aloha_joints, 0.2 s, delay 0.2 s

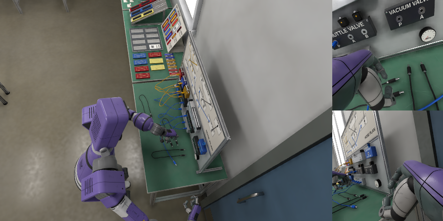R joints 59 46 -80 37 1 76 102, 475 -264 120, -10 86 -50, 80 37 47, 12, tips 18 28 106, 18 66 108, 6 43 74, -10 40 66. L joints 28 38 -39 112 12 -69 67, 455 156 76, 9 -20 -97, -96 -26 -3, 9, tips 18 -30 106, 18 -64 108, 7 -43 74, -10 -40 66. Torso joints 525. Base. Camera 167 -446 1576, 17 50 -85, 98 -19 8
[0.488, 0.667, -0.688, 1.952, 0.204, -1.207, 1.172, 0.09, 0.018, -0.030, 0.106, 0.018, -0.064, 0.108, 0.007, -0.043, 0.074, -0.010, -0.040, 0.066, 1.023, 0.807, -1.389, 0.644, 0.016, 1.334, 1.788, 0.12, 0.018, 0.028, 0.106, 0.018, 0.066, 0.108, 0.006, 0.043, 0.074, -0.010, 0.040, 0.066, 0.525, 0.000, 0.000, 0.000]

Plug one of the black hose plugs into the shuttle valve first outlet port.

[0.458, 0.683, -0.727, 1.781, 0.221, -0.940, 1.058, 0.09, 0.017, -0.029, 0.107, 0.018, -0.064, 0.107, 0.007, -0.043, 0.074, -0.010, -0.040, 0.065, 1.023, 0.808, -1.389, 0.644, 0.017, 1.334, 1.788, 0.12, 0.018, 0.028, 0.106, 0.018, 0.066, 0.108, 0.006, 0.043, 0.073, -0.010, 0.040, 0.066, 0.525, 0.000, 0.000, 0.000]
